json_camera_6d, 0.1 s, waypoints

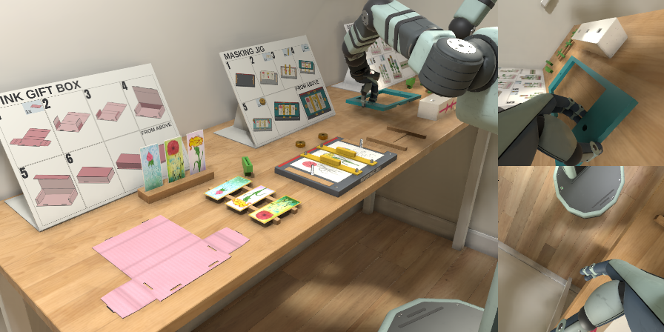R 734 -230 1437, 83 16 53, -33 91 24, 81, tips 12 -10 103, 20 89 104, 5 90 105, -8 34 55. L 415 -222 1580, 0 91 42, -68 31 -66, 37, tips 13 -15 104, 21 -64 105, 6 -64 105, -8 -35 47. Base. Camera 531, 0 -90 -43
{"right": {"position": [0.734, -0.230, 1.437], "rotation": [0.449, 0.379, -0.809, -0.331, 0.912, 0.244], "gripper": 0.081, "thumb": [0.012, -0.010, 0.103], "index": [0.020, 0.089, 0.104], "middle": [0.005, 0.090, 0.105], "ring": [-0.008, 0.034, 0.055]}, "left": {"position": [0.415, -0.222, 1.580], "rotation": [0.729, 0.292, -0.619, -0.684, 0.308, -0.661], "gripper": 0.037, "thumb": [0.013, -0.015, 0.104], "index": [0.021, -0.064, 0.105], "middle": [0.006, -0.064, 0.105], "ring": [-0.008, -0.035, 0.047]}, "base": [0.000, 0.000, 0.000]}

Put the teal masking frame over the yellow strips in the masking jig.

{"right": {"position": [0.733, -0.230, 1.438], "rotation": [0.449, 0.379, -0.809, -0.330, 0.912, 0.244], "gripper": 0.080, "thumb": [0.012, -0.011, 0.103], "index": [0.020, 0.090, 0.104], "middle": [0.005, 0.089, 0.105], "ring": [-0.008, 0.034, 0.056]}, "left": {"position": [0.415, -0.238, 1.573], "rotation": [0.724, 0.295, -0.624, -0.690, 0.318, -0.651], "gripper": 0.022, "thumb": [0.016, -0.049, 0.092], "index": [0.019, -0.045, 0.101], "middle": [0.005, -0.046, 0.098], "ring": [-0.008, -0.035, 0.047]}, "base": [0.000, -0.001, 0.000]}
